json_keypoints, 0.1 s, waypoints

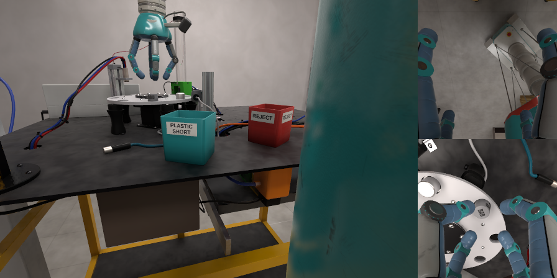R 495 -458 156, 7 0 -100, 64 76 5, 42, tips 0 -28 123, 28 0 123, 0 28 123, -27 0 123. L 419 -7 248, 0 0 -100, 0 -100 0, 126, tips 0 73 123, 73 0 123, 0 -73 123, -73 0 123. Camera 123 -81 149, 47 -83 -30, -87 -50 0
{"right": {"points": [486.2, -457.8, 276.1, 475.0, -481.1, 154.9, 514.7, -434.0, 157.9], "thumb": [0.0, -27.6, 122.8], "index": [27.7, 0.0, 123.2], "middle": [0.0, 27.5, 122.9], "ring": [-27.5, 0.0, 123.1]}, "left": {"points": [419.4, -7.4, 367.7, 419.4, -80.5, 247.8, 419.3, 65.6, 247.7], "thumb": [0.0, 72.7, 123.1], "index": [72.8, 0.0, 123.1], "middle": [0.0, -72.8, 123.1], "ring": [-72.8, 0.0, 123.1]}}

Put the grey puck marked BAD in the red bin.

{"right": {"points": [498.5, -464.8, 246.8, 487.3, -489.0, 125.3, 530.5, -440.6, 129.1], "thumb": [0.0, -29.0, 122.7], "index": [29.2, 0.0, 123.3], "middle": [0.0, 28.9, 122.9], "ring": [-29.0, 0.0, 123.1]}, "left": {"points": [419.8, -7.6, 367.5, 419.9, -80.8, 247.5, 419.7, 65.3, 247.4]}}
